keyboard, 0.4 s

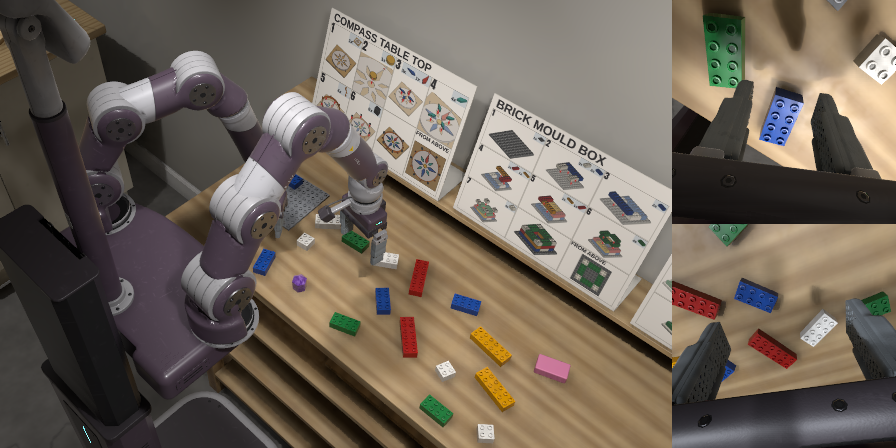R 82 1256 1063, 0 100 0, -59 0 81, 94. L -136 1374 1202, 0 100 1, 98 0 -21, 48. Base. Camera 1448, 2 75 66, 100 -2 0

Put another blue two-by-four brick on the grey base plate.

L> a8 f12 s44 e9
